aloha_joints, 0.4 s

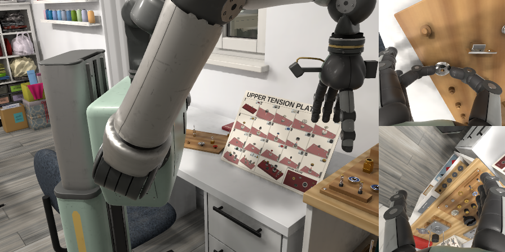R joints 155 18 -123 94 -84 59 60, 467 -131 376, 0 0 -100, 0 100 0, 126, tips 0 -75 145, 23 74 147, 0 74 147, -23 74 147. L joints 27 138 -120 102 -7 30 -71, -113 686 19, 0 0 -100, 71 70 0, 22, tips 0 22 129, 23 -82 143, 0 -17 130, -23 -82 143. Torso joints 565. Base. Camera 261 -788 629, -12 93 -35, 99 11 -4
[0.478, 2.413, -2.097, 1.778, -0.120, 0.518, -1.242, 0.17, 0.000, 0.022, 0.129, 0.023, -0.082, 0.143, 0.000, -0.017, 0.130, -0.023, -0.082, 0.143, 2.698, 0.314, -2.153, 1.632, -1.463, 1.030, 1.043, 1.00, 0.000, -0.075, 0.145, 0.023, 0.074, 0.147, 0.000, 0.074, 0.147, -0.023, 0.074, 0.147, 0.565, 0.000, 0.000, 0.000]

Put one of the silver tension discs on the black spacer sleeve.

[0.465, 2.428, -2.087, 1.783, -0.121, 0.531, -1.242, 0.06, 0.000, 0.019, 0.127, 0.023, -0.082, 0.143, 0.000, -0.012, 0.128, -0.023, -0.082, 0.143, 2.698, 0.314, -2.153, 1.632, -1.463, 1.030, 1.042, 1.00, 0.000, -0.075, 0.145, 0.023, 0.074, 0.147, 0.000, 0.074, 0.147, -0.023, 0.074, 0.147, 0.565, 0.000, 0.000, 0.000]
